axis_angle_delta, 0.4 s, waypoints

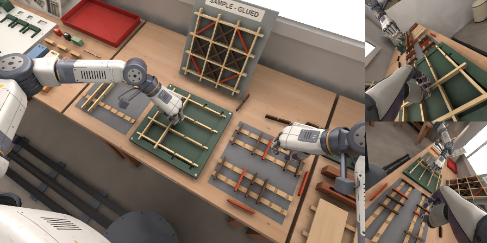R 554 -308 138, -1 0 -100, -1 100 0, 7, tips 15 31 124, 16 62 125, 6 44 74, -10 40 66, -21 39 59. L 534 53 34, 2 -9 -100, 0 100 -9, 0, tips 15 -39 124, 24 -55 125, 6 -55 125, -10 -41 58, -20 -38 54. Camera 262 -196 740, 36 27 -89, 52 -85 -5

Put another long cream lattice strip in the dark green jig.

right position: 0.0 0.0 0.0; gripper: 0.7; thumb: 0.0 0.0 0.1; index: 0.0 0.0 0.0; middle: 0.0 0.0 0.0; ring: 0.0 0.0 0.0; little: 0.0 0.0 0.0
left position: 0.0 0.0 -0.4; gripper: 0.0; thumb: -0.1 0.0 0.0; index: 0.0 0.1 0.0; middle: 0.0 0.1 0.0; ring: 0.0 -0.1 0.0; little: 0.1 0.0 0.0
